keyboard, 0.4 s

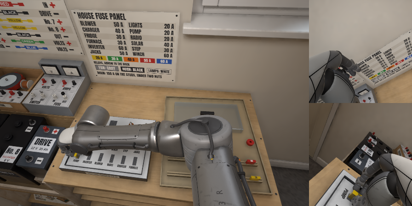R -322 651 315, -8 100 -1, -99 -8 7, 8, tips 17 39 134, 26 63 136, 7 62 136, -11 46 60. L -248 92 437, 0 100 0, -2 0 -100, 104, tips 9 10 133, 25 -112 135, 7 -113 135, -11 -113 131. Base. Camera 711, -2 76 65, 100 3 0

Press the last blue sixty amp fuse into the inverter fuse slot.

R> r25 s1 z13 thumb -1 -6 0 index 0 6 0 middle 0 7 0 ring 0 -1 8
